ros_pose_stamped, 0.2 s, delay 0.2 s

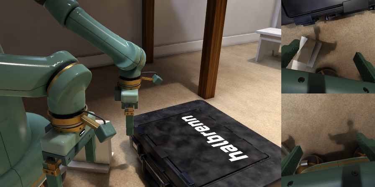R 345 6 282, -1 0 -100, 0 -100 0, 110. L 345 316 228, -2 0 -100, 34 -94 -1, 110. Camera 592 -325 647, -28 86 -43, 95 31 0
right_pose: {position: {x: 0.3453, y: 0.0059, z: 0.2817}, orientation: {x: 1.000, y: 0.000, z: -0.007, w: 0.000}}
right_gripper: {position: 0.1100}
left_pose: {position: {x: 0.3445, y: 0.3159, z: 0.2280}, orientation: {x: -0.985, y: -0.172, z: 0.009, w: 0.004}}
left_gripper: {position: 0.1100}

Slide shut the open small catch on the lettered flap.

right_pose: {position: {x: 0.3472, y: 0.0051, z: 0.2538}, orientation: {x: 1.000, y: 0.000, z: -0.003, w: 0.003}}
left_pose: {position: {x: 0.3473, y: 0.3158, z: 0.2002}, orientation: {x: -0.985, y: -0.172, z: 0.006, w: 0.004}}
